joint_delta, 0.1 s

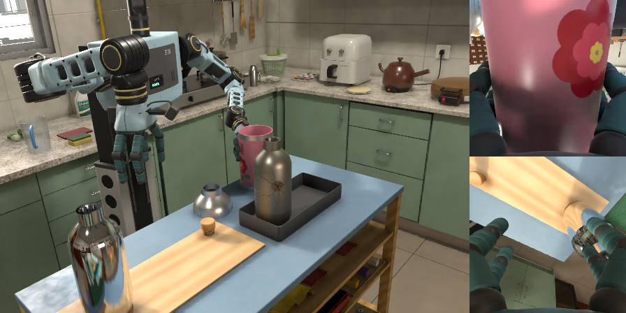R joints 119 77 -107 75 -86 103 -106, 448 -539 304, 1 1 -100, 23 -97 -1, 84, tips 19 -50 131, 19 50 131, -19 51 131, -19 -51 131. L joints 23 54 -68 122 -34 -19 -11, 442 30 123, 67 -69 -26, 72 70 0, 106, tips 19 61 131, 19 -62 131, -19 -64 130, -19 63 131. Torso joints 792. Base. Camera 968 -1138 627, -43 82 -38, 90 44 -5

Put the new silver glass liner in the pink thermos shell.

R540518468386457515495501t500499500i500501500m500501499r500500500 L501500499499502501501485t500468503i501539503m500546503r501463503
